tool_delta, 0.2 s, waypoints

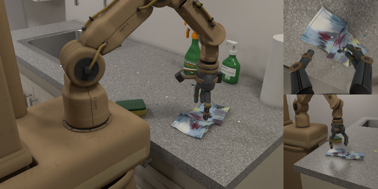R 185 442 766, 0 100 7, -4 -7 100, 74, tips 0 -47 123, 10 44 123, -10 40 123. Camera 505, 0 46 89, 100 0 0

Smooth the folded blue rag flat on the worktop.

R484501490498499518487t500506500i500493500m500492500
